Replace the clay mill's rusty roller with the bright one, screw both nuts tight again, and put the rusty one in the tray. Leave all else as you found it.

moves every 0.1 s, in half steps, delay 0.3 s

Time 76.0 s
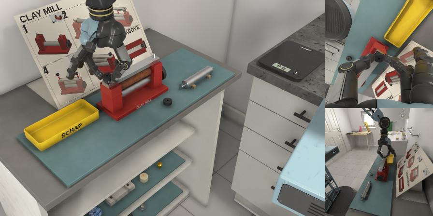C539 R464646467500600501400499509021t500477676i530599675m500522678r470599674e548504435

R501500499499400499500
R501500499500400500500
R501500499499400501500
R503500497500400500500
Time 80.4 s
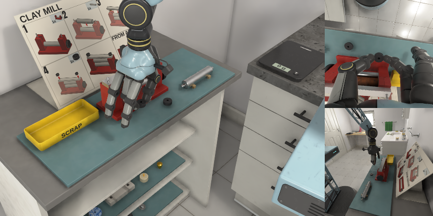C539 R487663456499600500431499428021t500477676i530595676m500521677r470597676e557503443

R500528500
R499520499t500509497m500487496
Rt500503499m500496499
Rt500499500m500501500
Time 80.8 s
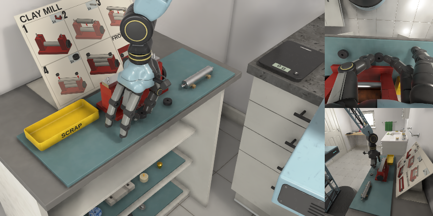C539 R488673456500600500429499429021t500477676i530595676m500521677r470596676e551508446

R501500501
Rt500499500m500500499
Rt500498500m500500499
Rt500496500m500502500
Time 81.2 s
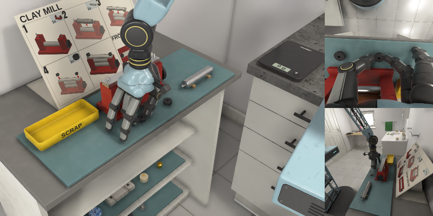C539 R487674456499600500430499429024t500476676i530595676m500523678r470596676e550508446

Rt500491500i500511494m500507500r500511494
Rt500490500i500517491m500507500r500517490
Rt500490500i500517490m500505500r500520487
Rt500497500i500516489r500515490
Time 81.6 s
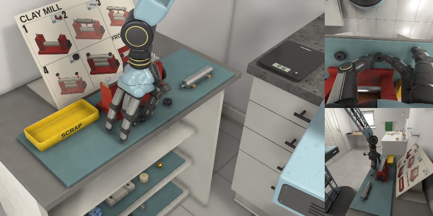C539 R488674456499600500430499429028t500474676i530595676m500525678r470597676e550508446

Rt500501500i500511491r500512490
Ri500511491r500508493
hold
Ri500505496r500503497
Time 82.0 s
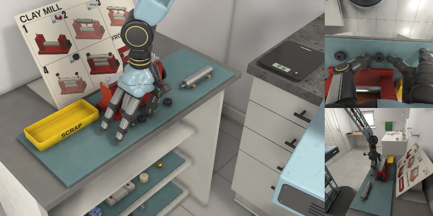C539 R488674456499600500430499429042t500465676i530615665m500531678r470618663e550508446

Rr500502499
hold
R500496500
R500484500
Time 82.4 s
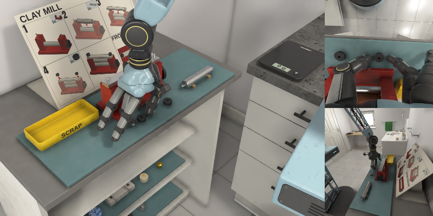C539 R488674456499600500430499429040t500467676i530625657m500531678r470624657e550508446

R501466499
R501440499
R500418497
R500394500
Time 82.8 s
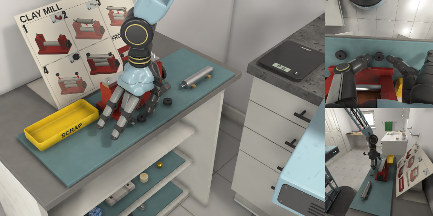C539 R488671456499600500430499429040t500467676i530625657m500531678r470625657e552507445

R500386503499506499500
R500410508499526499500
R495446515499548499500
R489466535499576499500
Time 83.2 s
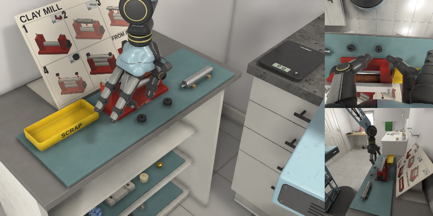C539 R488651456499600500429499430040t500467676i530625657m500531678r470625657e564497438

R484468553499598499500
R485480566500608500500
R481494570501608499500
R481502570501604499500
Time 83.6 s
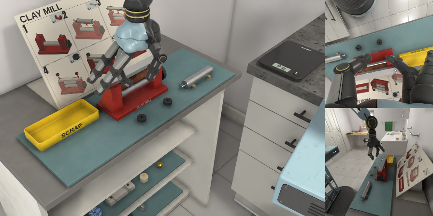C539 R486642462499600500404499472040t500467676i530625657m500531678r470625657e566494433

R481500565500598500500
R487502553500582500500
R487502542500562500500
R491508528503536500500
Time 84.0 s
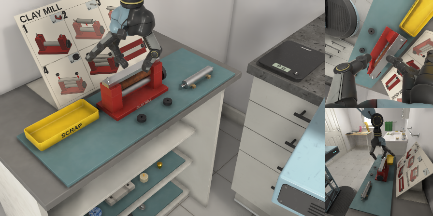C539 R482641476500600500411500545040t500467676i530625657m500531678r470625657e559497434

R495508515503516500500
hold
hold
hold
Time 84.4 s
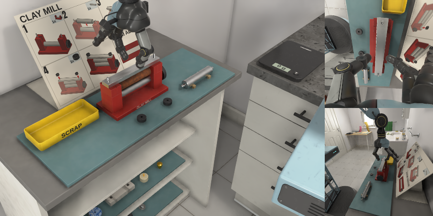C539 R480642483500600500429500570040t500467676i530625657m500531678r470625657e555500434

Rt500499500
Rt500490504i500494505m500510504r500494505
Rt500470506i500483512m500524504r500484512
Rt500451503i500473518m500546503r500473518
Rt500452498i500472516m500546498r500472516
Rt500467495r500480510
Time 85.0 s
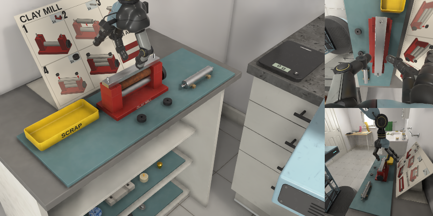C539 R480642483500600501429500570049t500463678i530622659m500535680r470622659e555500434

Rt500483495m500519495
Rt500490497i500496502
Rt500494498m500506499
R501502501t500498499i500496501m500498500r500497501
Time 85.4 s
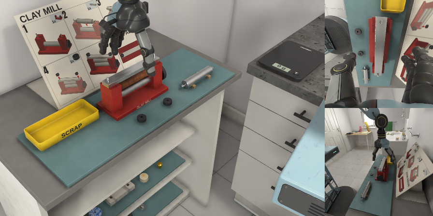C539 R480642483500600501429500570145t500415679i530593677m500583680r470593677e555500434

R500504503t500504499i500493500m500493500r500493500
R499508501t500507499i500491500m500489500r500490500
R499510501t500509499i500490500m500490500r500489500
R499512501t500510499i500490500m500490500r500490500
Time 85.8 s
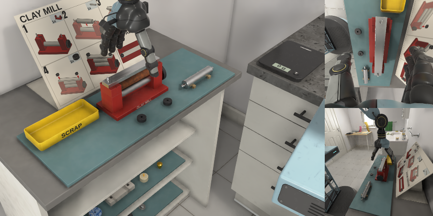C539 R480642483500600501429500570152t500409677i530589678m500588678r470590678e555500435

R500512503t500509500i500489500m500489500r500490500
R501510501t500508500i500489500m500489500r500489500
R501510499t500507500i500489500m500489500r500489500
R499510499t500507500i500489500m500489500r500488500
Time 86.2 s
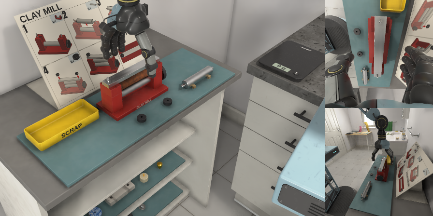C539 R480644483500600500429500570131t500420676i530576679m500575678r470576678e554501435

R499512499t500507500i500489500m500489500r500488500
R499512501t500508500i500489500m500489500r500488500
R501512501t500509500i500489500m500489500r500489500
R501512501t500510500i500489500m500488500r500489500
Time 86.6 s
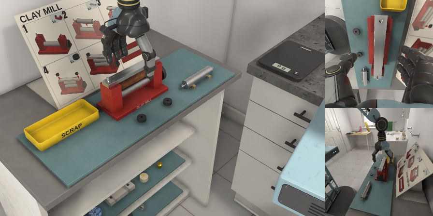C539 R480647483500600500429500570110t500428676i530563678m500561678r470563678e553502436

R501512499t500510500i500488500m500488500r500488500
R501512499t500510500i500488500m500488500r500488500
R500510500t500510500i500488500m500488500r500488500
R500508500t500510500i500488500m500489500r500489500
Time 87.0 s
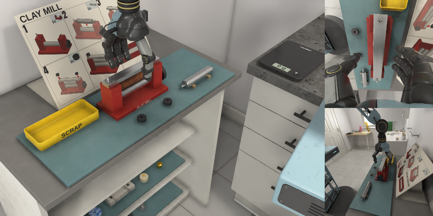C539 R480649483500600501429500570087t500438676i530550678m500548678r470549678e552503437

R500504500t500510500i500488500m500489500r500488500
Rt500511500i500488500m500489500r500488500
Rt500512500i500488500m500489500r500488500
Rt500512500i500494500m500494500r500494500
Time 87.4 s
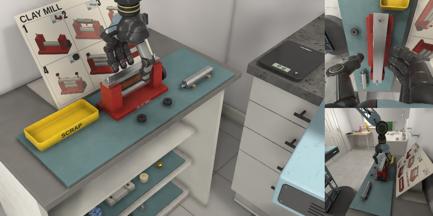C539 R480651483500600500429500570063t500448676i530536678m500535678r470536678e551504437

Rt500512500i500494500m500494500r500495500
Rt500512500i500496500m500496500r500496500
Rt500513500
Rt500506499i500498499m500498499r500499499
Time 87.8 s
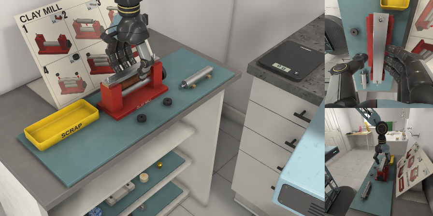C539 R480651483500600501429500570040t500461677i530524679m500524678r470524678e551504437

Rt500505497i500496498m500495498r500497498
Rt500511495i500491497m500491497r500492497
Rt500519492i500487495m500487495r500487496
R501496499t500520492i500487495m500487495
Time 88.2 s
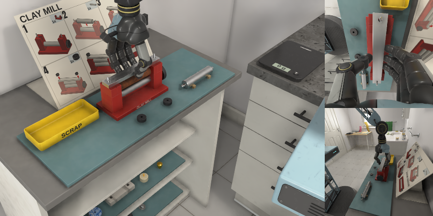C539 R480651483500600501429500570028t500471677i530522679m500522679r470522678e551504437

R501490499t500521492i500486495m500486495r500487496
R503482497m500486496
R503472497i500487496
R501464499
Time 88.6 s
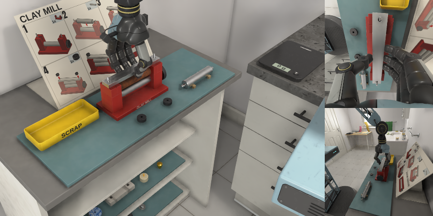C539 R479651483500600501429500570024t500473675i530520678m500520678r470520677e551504437

R503456497
R504450499
R503456500
R500466500
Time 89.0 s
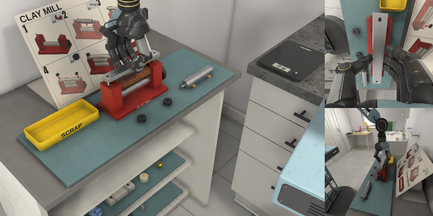C539 R480645483500600501429499570024t500473675i530520678m500520678r470520678e554501435

hold
R500492500
hold
hold
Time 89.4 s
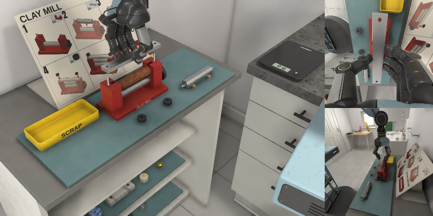C539 R480638483500600501429500570024t500473675i530520678m500520678r470520678e557498433

R495498486
R485498470
R473498445
R464498424
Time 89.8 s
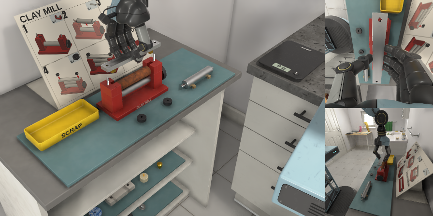C539 R480638483500600500429500570024t500473675i530520678m500520678r470520678e557498433

R455494402
R448492389
R445490384
R446492381e481500463
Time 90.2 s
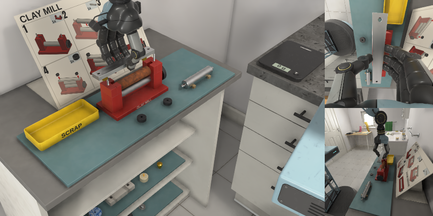C539 R473638468500600501429500570024t500473675i530520678m500520678r470520678e554498427

R446502381
R448518387499500501500
R456550407
R467578433
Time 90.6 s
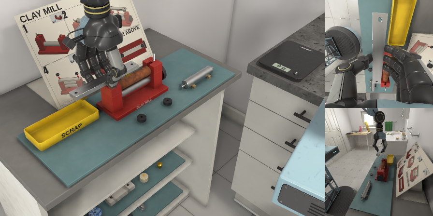C539 R462637444500600501429500570024t500473675i530520678m500520678r470520678e550498418

R484598466
R495598486
R501590499
R501576501
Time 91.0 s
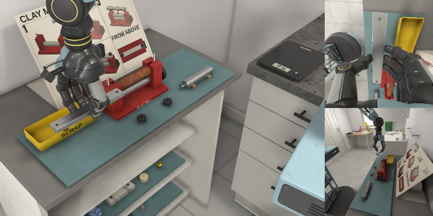C539 R455651429500600501429500570024t500473675i530520678m500520678r470520678e539504415

R503560500
R503546500
R503530500
R504522502t500515495i500490497m500489496r500491497
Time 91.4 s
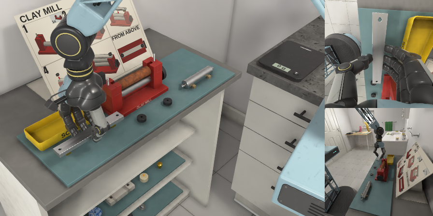C539 R455668429500600500429500570024t500473675i530520678m500520678r470520678e530512417

R501510501t500505499i500497499m500496499r500497499
Rt500499500i500501500m500501500r500501500
hold
Ri500501500m500501500r500501500
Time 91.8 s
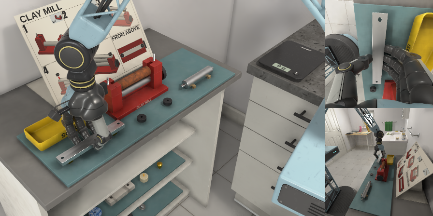C539 R455672429500600500429500570025t500472675i530520678m500520678r470520677e528514417

Rt500500499i500501500m500501500r500501500
Rt500498500i500503500m500503500r500503500
Rt500493500i500509500m500510500r500509500
Rt500490501i500511500m500511500r500510500
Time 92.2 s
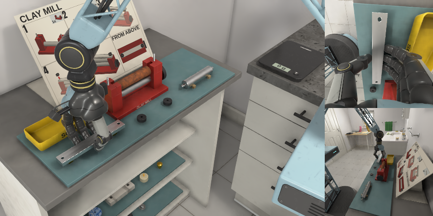C539 R455673429500600500429500570028t500470675i530522678m500522678r470522678e528514417

hold
Rt500496501
Rt500501500r500502500
Rt500503500
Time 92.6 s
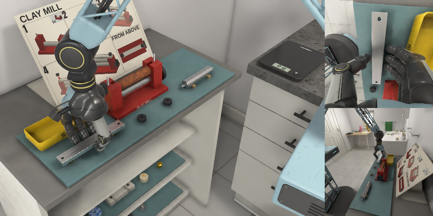C539 R455673429500600500429500570046t500462676i530531678m500532678r470531678e528514417

Rt500503500
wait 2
Rt500501500
R500498500t500499500i500501500m500501500r500502500
R500484500
R500466500
R501440501i500501500
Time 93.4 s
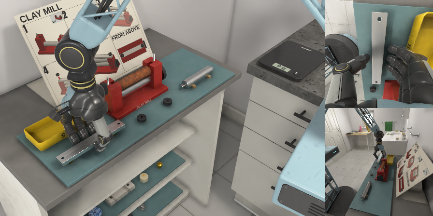C539 R455673429500600500429500570046t500464676i530533678m500533678r470533678e528514417

R503420503
R507398516
R513388532
R528402562
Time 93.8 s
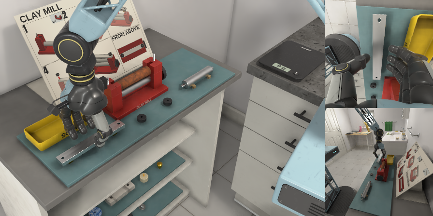C539 R455664429500600500429499570047t500463676i530534678m500534678r470534678e534508416

R541428588
R549462610
R550486618
R552498616
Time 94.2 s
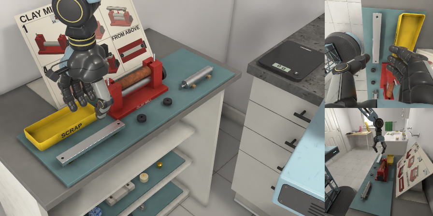C539 R459644437499600501429499570047t500463676i530534678m500534678r470534678e547499418

R552500610
R551500603
R545504595
R537514578
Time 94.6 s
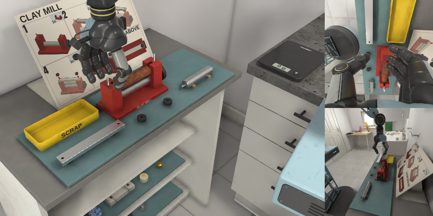C539 R469640461500600500429500570047t500463676i530534678m500534678r470534678e553499427

R529524560
R517534539
R509536521
R504532507
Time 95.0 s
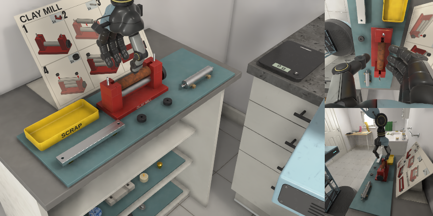C539 R478642479500600500429500570047t500463676i530534678m500534678r470534678e555500434

R501520501
hold
hold
R500500500
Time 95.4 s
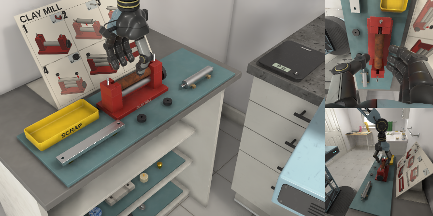C539 R479649483500600500429500570047t500463676i530534678m500534678r470534678e552503437

hold
R500504500
R501514499
R501526499
R500534500
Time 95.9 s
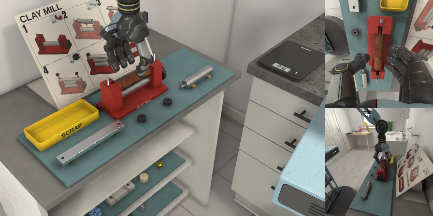C539 R479649483500600500429500570047t500463676i530534678m500534678r470534678e552503437

R500534500
R500526500
R500518500t500502500i500498500m500497500r500499500
Rt500505500i500494500m500494500r500495500
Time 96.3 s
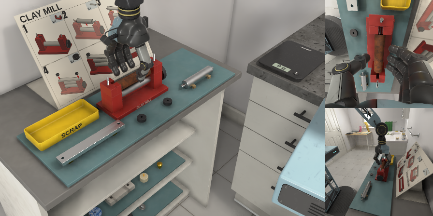C539 R479655483500600500429500570047t500463676i530534678m500534678r470534678e549505439

R501502499t500509500i500491500m500491500r500492500
Rt500511500i500489500m500489500r500489500
Rt500511500i500494500m500494500r500489500
Rt500505500i500494500m500494500r500495500
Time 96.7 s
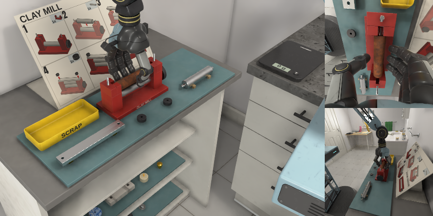C539 R479658483500600500429500570041t500466676i530531678m500530678r470532678e548506440

Rt500501500i500499500m500498499r500501500
Rt500506498i500496499m500495498r500498499
Rt500513495i500493497m500492497r500494498
Rt500518493i500490496m500489496r500491497
